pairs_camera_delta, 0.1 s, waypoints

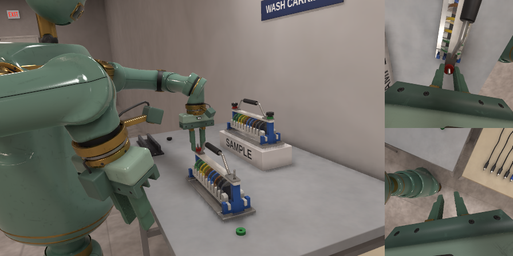R -83 134 445, 24 85 47, 83 7 -56, 26. L 20 65 1026, 6 97 24, -94 14 -31, 22. Base. Camera 434, -8 -97 -24

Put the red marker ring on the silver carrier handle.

R: position x=+0 y=+0 z=+0 rotation rx=-0.3 ry=-0.5 rz=-0.2 | L: position x=+0 y=+1 z=+1 rotation rx=-0.3 ry=+0.3 rz=-0.7 grip=-4
